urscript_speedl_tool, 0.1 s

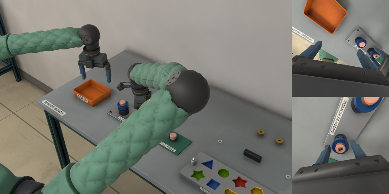R -74 980 1174, 0 100 0, 6 0 100, 62. L -269 866 1299, 0 100 0, 95 0 -32, 110. Camera 1042, -4 60 80, 100 6 0

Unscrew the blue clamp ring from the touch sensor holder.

speedl(in_tool([0.003, 0.004, 0.010, -0.04, -0.02, 0.97]), a=5) # right
rq_move(112) # right
speedl(in_tool([0.000, -0.001, 0.000, 0.00, 0.00, 0.00]), a=5) # left
rq_move(0) # left
